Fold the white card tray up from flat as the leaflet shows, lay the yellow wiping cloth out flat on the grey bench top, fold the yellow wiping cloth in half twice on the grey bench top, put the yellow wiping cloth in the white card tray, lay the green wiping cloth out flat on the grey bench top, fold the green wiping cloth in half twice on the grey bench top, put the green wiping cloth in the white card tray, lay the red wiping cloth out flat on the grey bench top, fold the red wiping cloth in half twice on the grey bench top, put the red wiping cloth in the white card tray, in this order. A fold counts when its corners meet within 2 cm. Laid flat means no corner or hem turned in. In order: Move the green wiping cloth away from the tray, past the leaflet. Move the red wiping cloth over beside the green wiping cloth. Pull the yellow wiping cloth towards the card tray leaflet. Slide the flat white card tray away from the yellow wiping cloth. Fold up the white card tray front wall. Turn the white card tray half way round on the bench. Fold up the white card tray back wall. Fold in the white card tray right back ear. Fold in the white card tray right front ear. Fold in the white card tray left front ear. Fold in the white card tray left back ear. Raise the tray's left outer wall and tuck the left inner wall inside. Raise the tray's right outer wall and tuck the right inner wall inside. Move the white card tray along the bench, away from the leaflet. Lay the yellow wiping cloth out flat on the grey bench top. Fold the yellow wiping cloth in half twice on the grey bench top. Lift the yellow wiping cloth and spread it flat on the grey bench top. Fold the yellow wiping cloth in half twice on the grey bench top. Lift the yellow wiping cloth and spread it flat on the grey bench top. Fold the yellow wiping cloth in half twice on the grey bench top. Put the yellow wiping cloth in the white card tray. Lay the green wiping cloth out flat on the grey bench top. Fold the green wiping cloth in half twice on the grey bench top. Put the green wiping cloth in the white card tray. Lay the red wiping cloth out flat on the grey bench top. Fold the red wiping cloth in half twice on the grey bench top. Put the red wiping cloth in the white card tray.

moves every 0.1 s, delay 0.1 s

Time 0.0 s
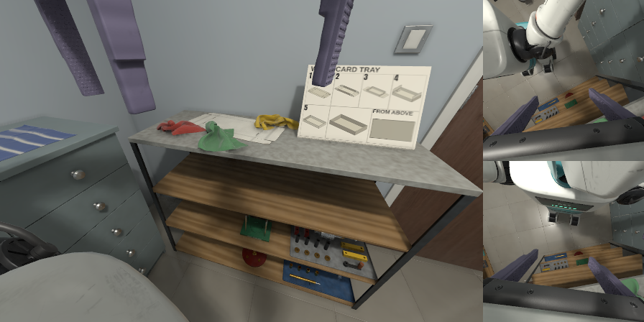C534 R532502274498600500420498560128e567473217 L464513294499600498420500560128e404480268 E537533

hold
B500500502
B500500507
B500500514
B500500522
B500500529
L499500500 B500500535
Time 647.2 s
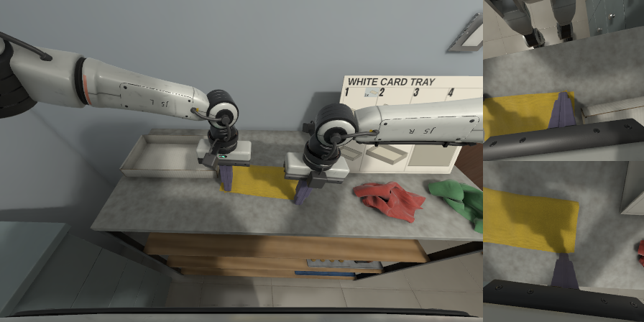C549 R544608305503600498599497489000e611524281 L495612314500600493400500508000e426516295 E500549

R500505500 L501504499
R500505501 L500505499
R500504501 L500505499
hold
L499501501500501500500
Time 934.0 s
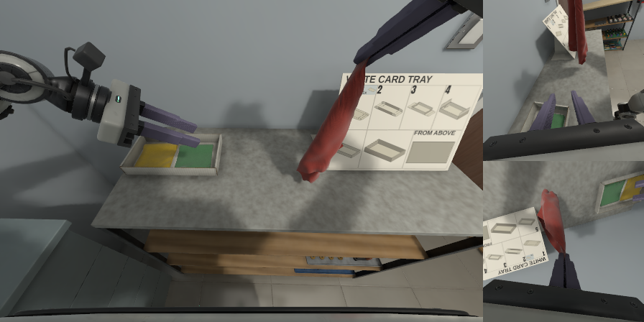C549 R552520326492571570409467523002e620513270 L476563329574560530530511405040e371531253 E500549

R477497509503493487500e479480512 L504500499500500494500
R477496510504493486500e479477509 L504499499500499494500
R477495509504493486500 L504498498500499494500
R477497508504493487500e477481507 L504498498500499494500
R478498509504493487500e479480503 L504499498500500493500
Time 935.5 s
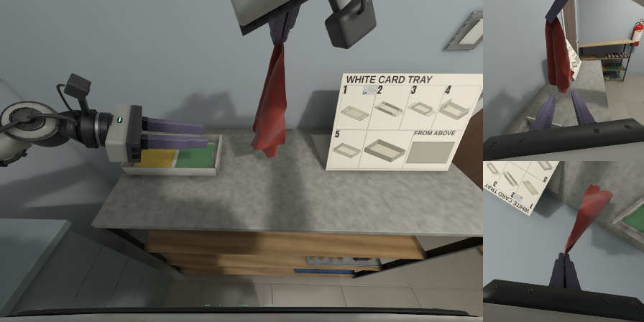C549 R517517339512555583408538488002e584490282 L481561327589533533534501406040e369538247 E500549

hold
R500501500500499500500
hold
R500500500500500500500
hold
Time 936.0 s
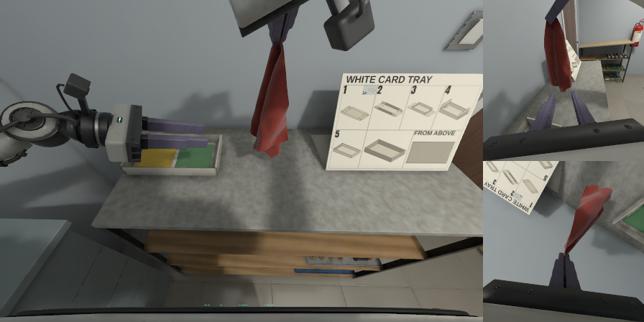C549 R517517339511555583408538487002e585490282 L481561327589532533534501406040e369538246 E500549

hold
hold
hold
hold
hold
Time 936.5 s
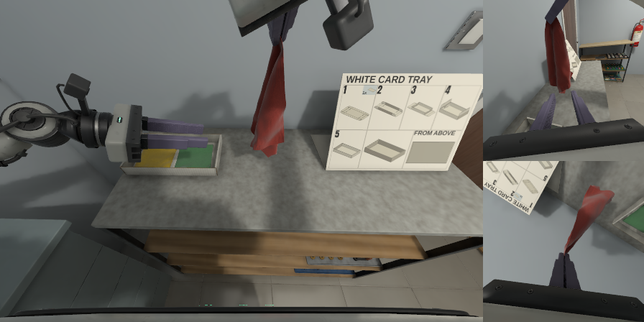C549 R517517339511555583408538487002e584490282 L481561327589532533534501406040e369538246 E500549

hold
hold
hold
hold
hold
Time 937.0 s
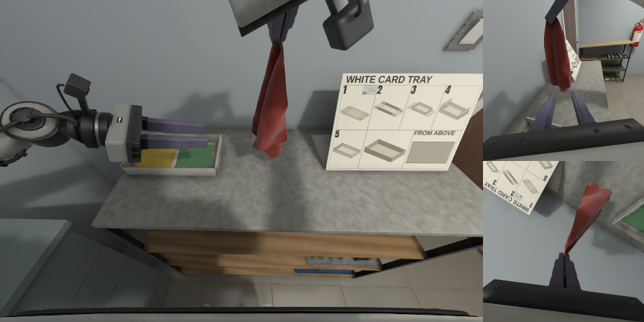C549 R517517339511555583408538487002e584490282 L481561327589532533534501406040e369538246 E500549

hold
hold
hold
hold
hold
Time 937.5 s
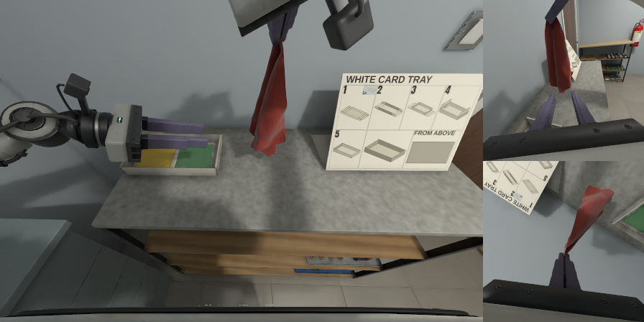C549 R517517339511555583408538487002e584490282 L481561327589532533534501406040e369538246 E500549

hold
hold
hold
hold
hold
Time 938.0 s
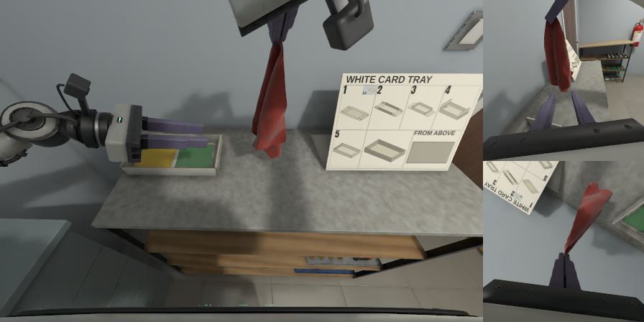C549 R517517339511555583408538487002e584490282 L481561327589532533534501406040e369538246 E500549

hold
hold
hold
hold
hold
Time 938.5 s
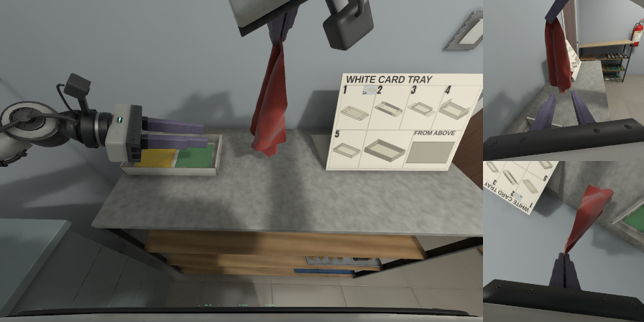C549 R517517339511555583408538487002e584490282 L481561327589532533534501406040e369538246 E500549

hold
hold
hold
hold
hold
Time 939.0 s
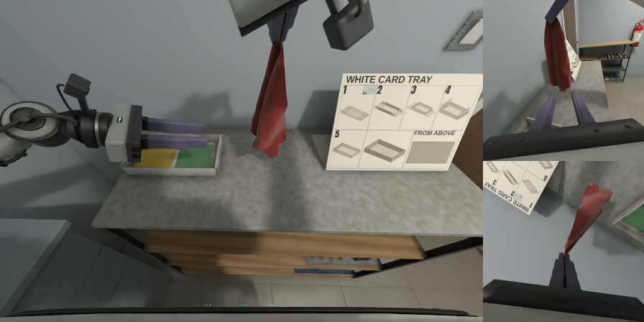C549 R517517339511555583408538487002e584490282 L481561327589532533534501406040e369538246 E500549

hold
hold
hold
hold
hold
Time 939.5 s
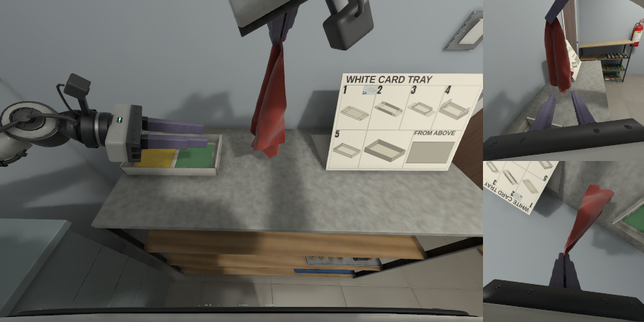C549 R517517339511555583408538487002e584490282 L481561327589532533534501406040e369538246 E500549

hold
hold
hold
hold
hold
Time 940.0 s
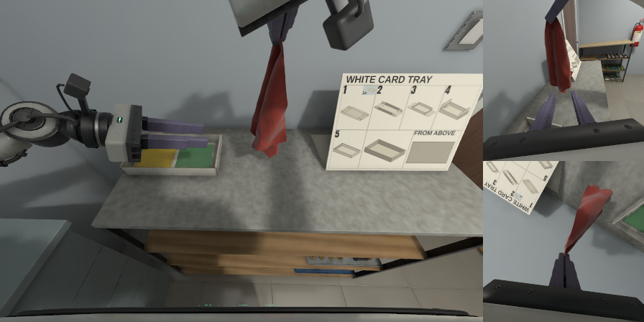C549 R517517339511555583408538487002e584490282 L481561327589532533534501406040e369538246 E500549

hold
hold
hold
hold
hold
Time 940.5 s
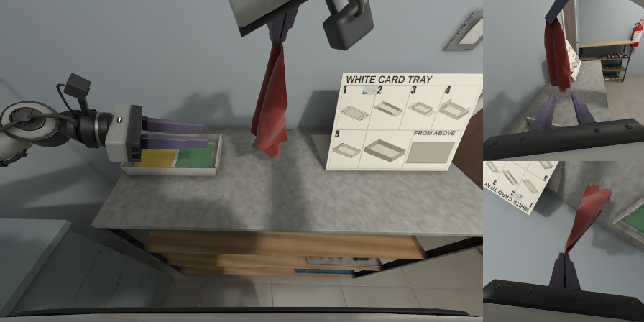C549 R517517339511555583408538487002e584490282 L481561327589532533534501406040e369538246 E500549

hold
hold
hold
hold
R502500502502505502500
